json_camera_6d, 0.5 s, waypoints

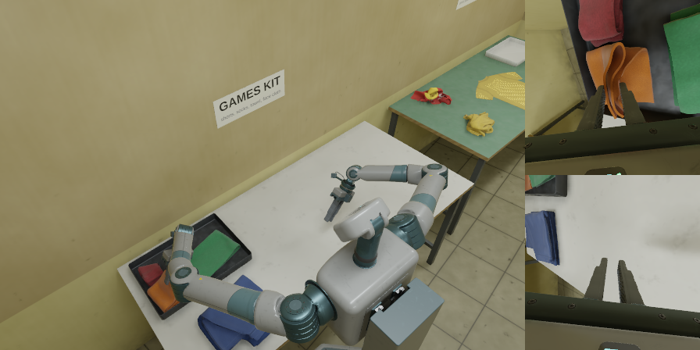R 320 211 1880, -41 85 32, 66 5 75, 20. L -413 473 1751, -31 87 37, 71 -5 70, 28. Base. Camera 1625, -6 -72 -70
{"right": {"position": [0.320, 0.211, 1.880], "rotation": [-0.623, -0.518, 0.586, 0.664, 0.046, 0.746], "gripper": 0.020}, "left": {"position": [-0.413, 0.473, 1.751], "rotation": [-0.630, -0.483, 0.607, 0.712, -0.047, 0.701], "gripper": 0.028}, "base": [0.000, 0.000, 0.000]}

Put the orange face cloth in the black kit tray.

{"right": {"position": [0.320, 0.211, 1.880], "rotation": [-0.623, -0.519, 0.586, 0.664, 0.046, 0.746], "gripper": 0.020}, "left": {"position": [-0.351, 0.439, 1.775], "rotation": [-0.616, -0.525, 0.587, 0.747, -0.151, 0.647], "gripper": 0.050}, "base": [0.000, 0.000, 0.000]}
